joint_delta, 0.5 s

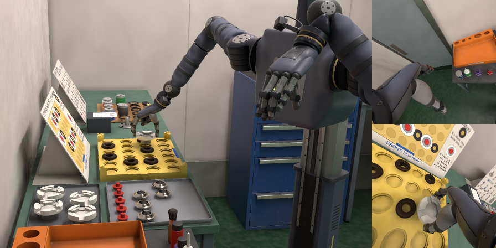R joints 67 121 -128 93 -46 -4 156, 119 -710 902, 0 0 -100, 70 -72 0, 78, tips 15 1 124, 23 94 126, 6 94 125, -10 43 56, -22 42 51. L joints 71 50 -31 124 67 -115 50, 468 250 1272, 0 0 -100, -100 0 0, 96, tips 15 12 123, 21 -106 124, 4 -106 125, -13 -107 122, -28 -104 102. Torso joints 804. Base. Camera 1276 875 1524, -63 -72 -28, -76 65 3

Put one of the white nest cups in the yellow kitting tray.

R541491461483495494495485t501512501i499493501m500494500r500500500l500500500 B500500500
